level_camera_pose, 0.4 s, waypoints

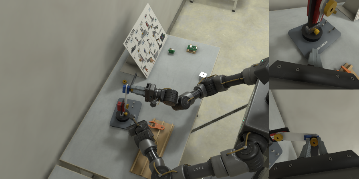R -58 1420 1131, -96 -4 27, 4 -100 0, 24. L -69 1631 1038, -33 67 67, 90 0 44, 0. Base. Camera 1657, -3 78 62, 100 3 0
R485855533404496527504400500024 L483908510467567567590500544000 B500500500

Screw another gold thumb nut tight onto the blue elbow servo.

R485856533404497526519423561000 L483915509469571564590500544001
